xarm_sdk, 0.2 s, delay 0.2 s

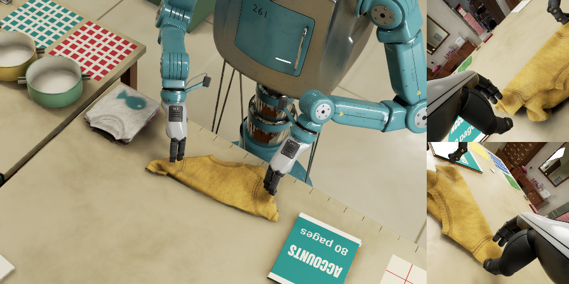R 415 -79 840, 0 0 -100, 82 58 0, 38, tips 15 20 124, 21 73 126, 4 73 125. L 355 183 850, 0 0 -100, -100 -1 0, 41, tips 15 -19 124, 21 -75 126, 4 -75 126. Base. Camera 1328 477 2166, -57 -29 -77, -54 84 9
right.set_servo_cartesian([415.4, -79.1, 839.6, 179.9, 0.2, 125.2])
right.set_gripper_position(334)
right.move_thumb(14.7, 20.3, 124.3)
right.move_index(21.2, 73.0, 125.5)
right.move_middle(4.0, 73.0, 125.1)
left.set_servo_cartesian([355.1, 183.3, 850.3, 179.9, 0.0, -89.6])
left.set_gripper_position(365)
left.move_thumb(14.8, -18.6, 124.2)
left.move_index(20.7, -74.9, 125.8)
left.move_middle(4.1, -74.6, 125.6)
base.move(0.0, 0.0, 0.0)

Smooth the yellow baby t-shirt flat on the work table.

right.set_servo_cartesian([415.7, -81.8, 820.1, 179.9, 0.2, 125.2])
right.set_gripper_position(333)
right.move_thumb(14.8, 20.1, 124.3)
right.move_index(21.1, 72.6, 125.6)
right.move_middle(4.0, 72.9, 125.7)
left.set_servo_cartesian([356.3, 181.9, 825.8, 179.9, 0.0, -89.6])
left.set_gripper_position(367)
left.move_thumb(14.7, -18.8, 124.4)
left.move_index(20.7, -75.1, 125.8)
left.move_middle(4.2, -74.5, 125.3)
